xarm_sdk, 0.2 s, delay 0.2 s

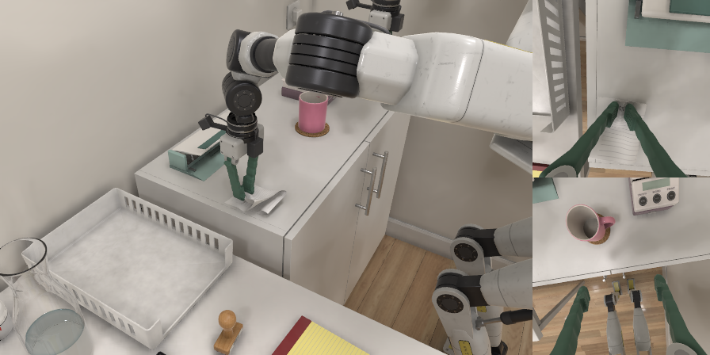R 510 -45 984, 0 0 -100, 0 -100 0, 124. L 645 382 816, 0 1 -100, -9 -100 -1, 12. Camera 170 1058 1469, 42 -68 -60, -85 -52 0
right.set_servo_cartesian([509.5, -44.7, 983.6, -180.0, -0.1, 0.0])
right.set_gripper_position(850)
left.set_servo_cartesian([645.0, 381.8, 816.1, -179.2, -0.2, -4.9])
left.set_gripper_position(85)

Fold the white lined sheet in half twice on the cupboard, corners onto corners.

right.set_servo_cartesian([510.6, -43.9, 983.1, -180.0, 0.0, 0.0])
left.set_servo_cartesian([644.1, 382.6, 824.7, -178.0, -0.1, -4.9])
left.set_gripper_position(187)
